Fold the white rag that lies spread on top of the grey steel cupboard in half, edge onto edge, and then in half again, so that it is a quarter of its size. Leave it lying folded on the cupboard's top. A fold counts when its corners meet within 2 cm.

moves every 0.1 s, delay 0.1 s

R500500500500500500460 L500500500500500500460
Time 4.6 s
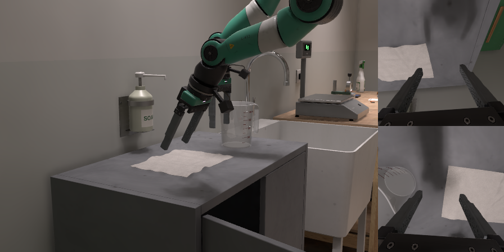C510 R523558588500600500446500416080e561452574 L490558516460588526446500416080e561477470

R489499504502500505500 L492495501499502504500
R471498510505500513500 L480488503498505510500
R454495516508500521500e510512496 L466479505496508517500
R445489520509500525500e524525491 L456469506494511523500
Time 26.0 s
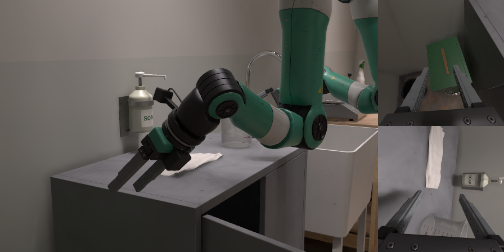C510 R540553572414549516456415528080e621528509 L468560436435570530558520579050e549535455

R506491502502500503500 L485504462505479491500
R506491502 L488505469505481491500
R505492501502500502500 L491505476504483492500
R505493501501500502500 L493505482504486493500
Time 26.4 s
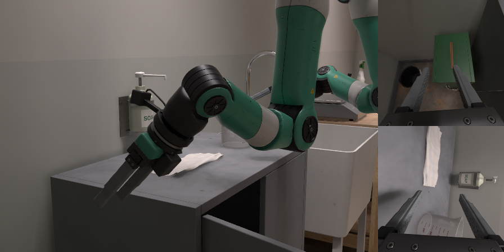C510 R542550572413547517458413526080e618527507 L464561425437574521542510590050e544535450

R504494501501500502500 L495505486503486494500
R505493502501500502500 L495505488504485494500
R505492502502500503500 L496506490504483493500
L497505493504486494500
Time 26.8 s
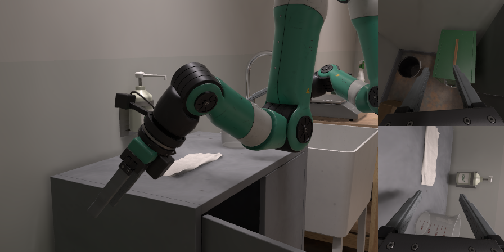C510 R544548573412545517460412525080e616527505 L462563420439578515528504596050e542534448

L499503496
hold
hold
L500500500
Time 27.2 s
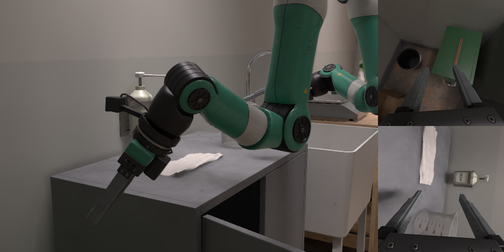C510 R544547573411543518462411524080e615527505 L461564419441580511519500598050e541534448

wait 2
B501495498
B503487493
B504477488
B503467483
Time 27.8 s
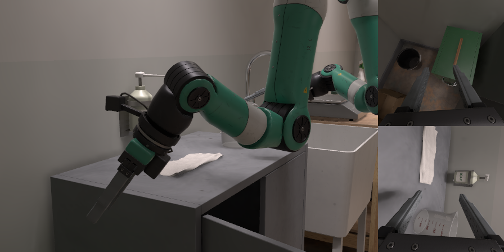C510 R546547576412543519462411524080e617527508 L462564423441580512520500598050e542534453

B502457479
B502448474
B504441470
B506436467
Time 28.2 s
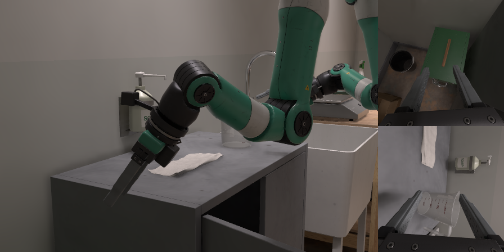C510 R561547593413543524464411526080e627527522 L467564445442580516526500597050e549534472

B508431465
B510428464
B512426463
B513426462
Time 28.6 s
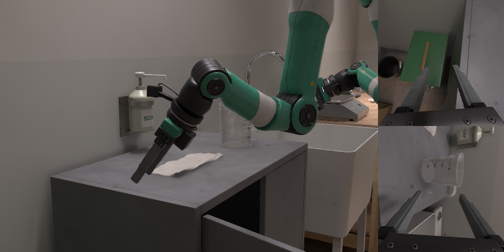C510 R583547619416543533466411530080e643527542 L475564481444580521535500594050e561534500

B513427462
B513429464
B512432466
B511437468
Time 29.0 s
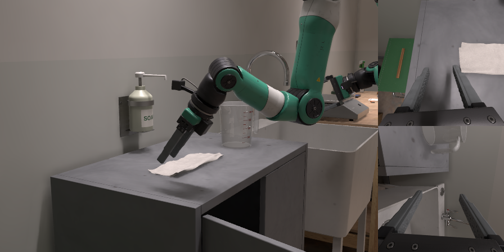C510 R609547645419543541470411533080e660527562 L487564519446580527544500590050e573534529

B510444471
B509452475
B508460479
B506469484
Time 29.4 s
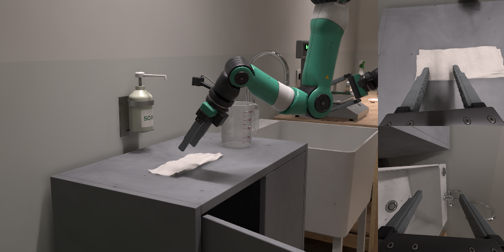C510 R629547662423543547472411535080e673527575 L498564546449580531551500586050e584534548

B504478489
B502488494
hold
hold
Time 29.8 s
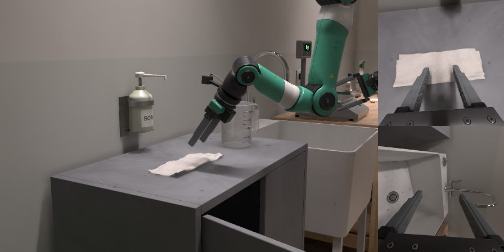C510 R638547668424543549473411536080e677527578 L503564556449580532554500584050e588534553

hold
hold
hold
hold
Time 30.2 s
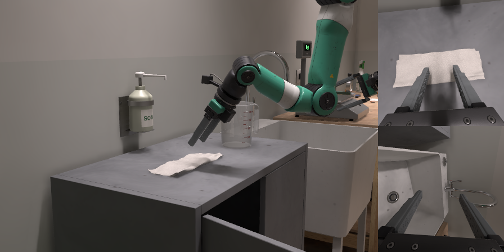C510 R637547668424543549473411536080e677527578 L503564555449580532554500584050e588534553

L493510501
L486520501500501500500
L479529502500502500500
L477532502
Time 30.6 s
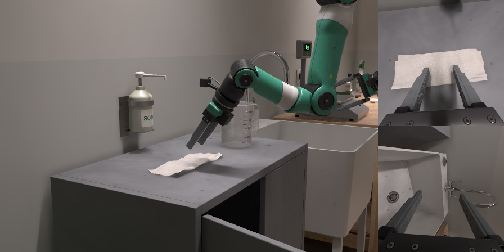C510 R637547668424543549473411536080e677527578 L500568556450580533554500584050e586534553

L483532502
L490529501
L496521500
L499512500
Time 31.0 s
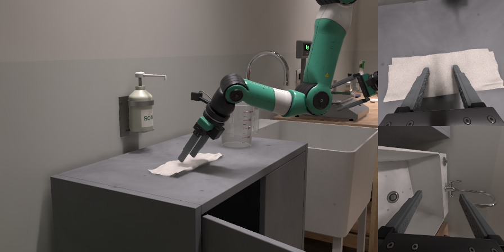C510 R637547668424543549473411536080e677527578 L496577556450580533555500583050e584534552

hold
hold
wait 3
L499501501
L499502501
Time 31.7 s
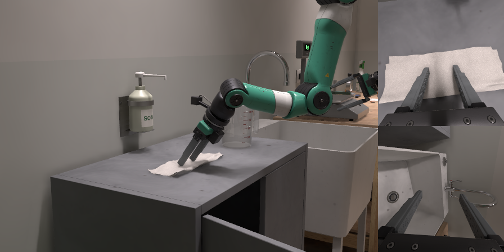C510 R637547668424543549473411536080e677527578 L495578556450580533555500583050e584534552

hold
L499502501500500500493
hold
L500502501500500500493
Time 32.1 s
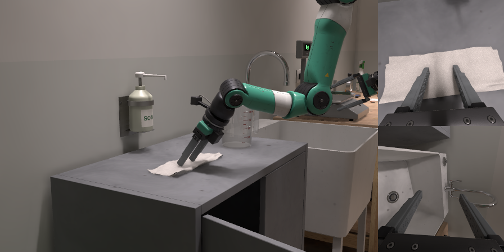C510 R637547668424543549473411536080e677527578 L495578556450580533555500584047e584534552

L500502501500500500493
L500503501500500500493
L500503501500500499493
L501503501500500499493
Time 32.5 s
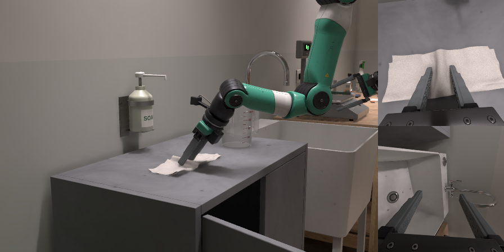C510 R637547668424543549473411536080e677527578 L495578556449580533555500584033e584534552

L501503501500500499493
L501503501500500499493
L501504501500500499493
L501504501500501499493
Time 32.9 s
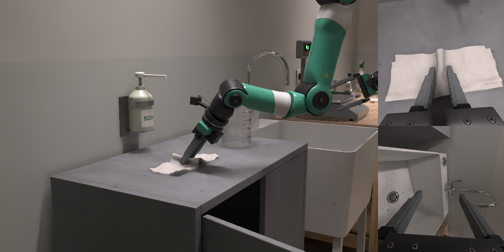C510 R637547668424543549473411536080e677527578 L495579556450580533555500584020e584534552

L501504501500501500493
L501504500500500500493
L501504500500500500495
L502504500500500499496
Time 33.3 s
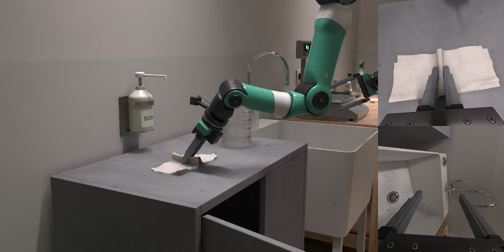C510 R637547668424543549473411536080e677527578 L494578556449579533555500583009e584534552

hold
L502504501500500499497
hold
hold
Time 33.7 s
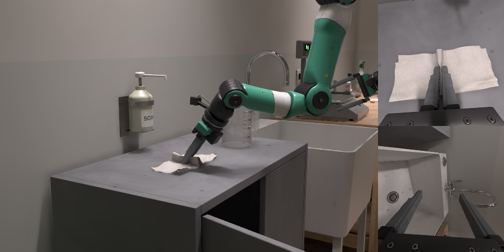C510 R637547668424543549473411536080e677527578 L494578556449579534555500583004e584534552

L501504500499500499500
L501504500499500499497
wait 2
L499489499499501499500
L496475497498503499500
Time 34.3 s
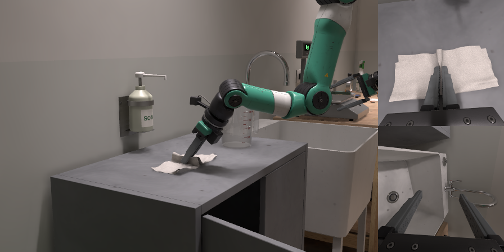C510 R637547668424543549473411536080e677527578 L494578556449580533555500583004e584533552

L490464494497506501500
L485460491496508502500
L482462489496510503500
L480463487496510503500
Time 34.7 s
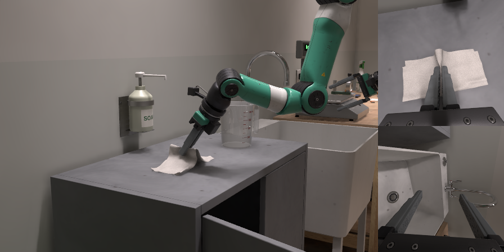C510 R637547668424543549473411536080e677527578 L492569555451580533560503580004e578532550

L475465484495512504500
L471468482495513505500
L467470480495514506500
L466472478495515506500
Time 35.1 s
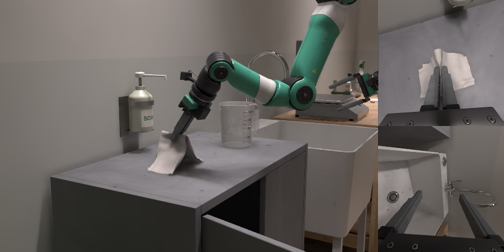C510 R637547668424543549473411536080e677527578 L485559550452580536569509572004e567527546

L465476477495515506500
L465480477496515505500
L464484476497515505500
L466487477497514504500
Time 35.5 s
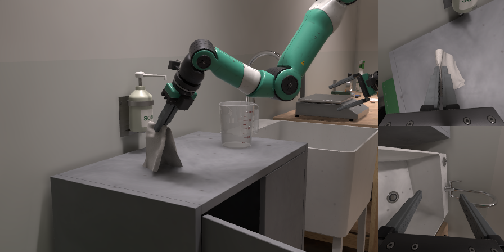C510 R637547668424543549473411536080e677527578 L474552543453579539578516560004e555519539

L475490483498510503500
L485494490498506502500
hold
hold
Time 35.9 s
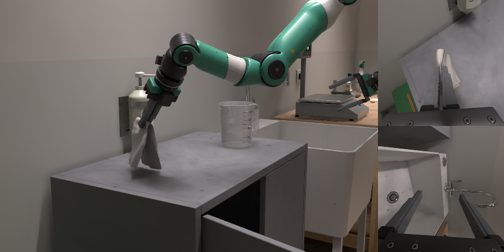C510 R637547668424543549473411536080e677527578 L467549538455579543584520551004e549511535

hold
hold
hold
hold
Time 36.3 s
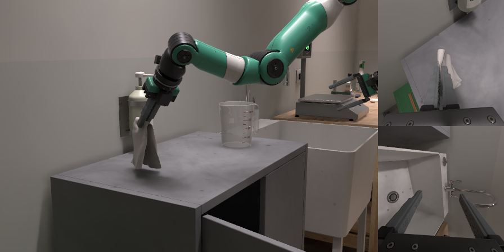C510 R637547668424543549473411536080e677527578 L467549538455579542584521550004e548511535

L500500499
hold
hold
hold
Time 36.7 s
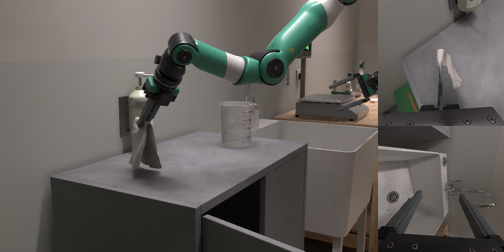C510 R637547668424543549473411536080e677527578 L467549538455579542584521550004e548511535

hold
L512507507499500502500
L525514515498500505500
L537522522497500508500
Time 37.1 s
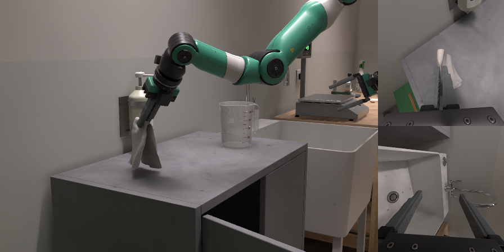C510 R637547668424543549473411536080e677527578 L467549539455579542584521550004e551514536

L542526526495501510500
L542527526494501511500
L541527525493501511500
L541526524493500512500
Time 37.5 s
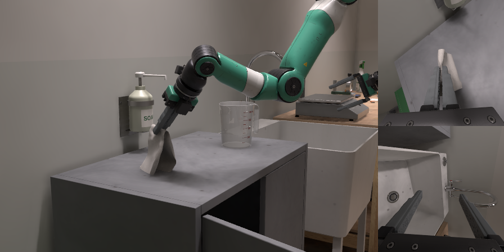C510 R637547668424543549473411536080e677527578 L479557546447576538581532549004e568528545

L540525523493500513500
L538524523492500514500
L536523522492501515500
L534522520491501515500
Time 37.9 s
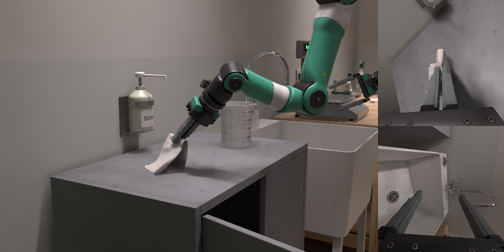C510 R637547668424543549473411536080e677527578 L491565553437571532576546546004e588534553

L532520519491500516500
L529519518491500516500
L527518517490500517500
L524515514490500517500
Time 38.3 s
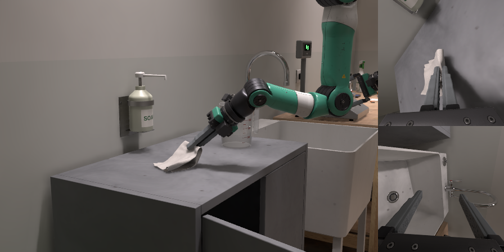C510 R637547668424543549473411536080e677527578 L500571559427563526567562541004e607535559

L521513512490500516516
L519508510493500512500
L518504510
L519501510
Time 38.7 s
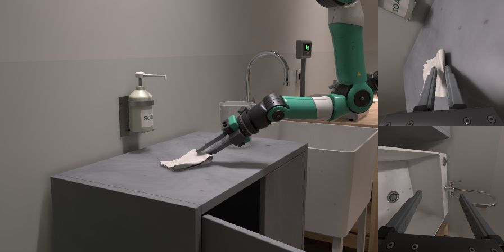C510 R637547668424543549473411536080e677527578 L507575563418553520557575534020e618533560

L520498511
L520493512502500498500
L518487511503500495500
L512488508504500494500
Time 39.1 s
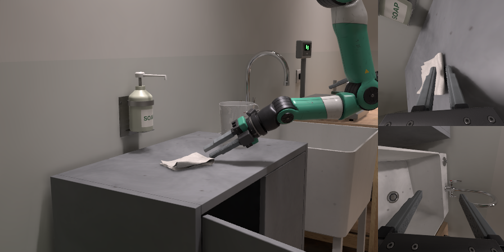C510 R637547668424543549473411536080e677527578 L513574566417552520556575534020e625531560

L507491504
hold
hold
hold
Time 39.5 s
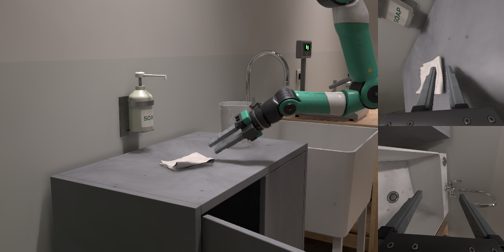C510 R637547668424543549473411536080e677527578 L515571567420555522560572536020e626530560

hold
L499486499503500494508
L498471497507500487540
L492455493510500482540
